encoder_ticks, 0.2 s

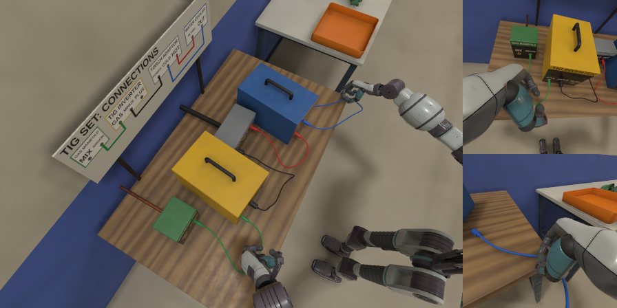R joints -10 37 30 93 53 -47 27, 495 -684 4, 35 36 -87, 73 -68 1, 0, tips 24 48 134, 28 65 136, 9 56 79. L joints 45 71 -37 117 85 -71 66, 553 292 274, -29 -60 -75, -86 -18 48, 11, tips 24 -36 133, 26 -81 135, 9 -54 93. Torso joints 561. Base. Camera 648 390 1211, 19 -35 -92, -88 -48 0
1932,2464,2395,3107,2649,1508,2350,0,24,48,134,28,65,136,9,56,79,2565,2858,1629,3376,3012,1242,2796,11,24,-36,133,26,-81,135,9,-54,93,561,0,0,2048

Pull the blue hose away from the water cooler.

1932,2464,2395,3107,2650,1507,2350,1,27,68,121,32,45,121,9,56,79,2565,2858,1629,3375,3012,1241,2796,12,25,-36,133,26,-82,135,9,-54,92,561,0,0,2048
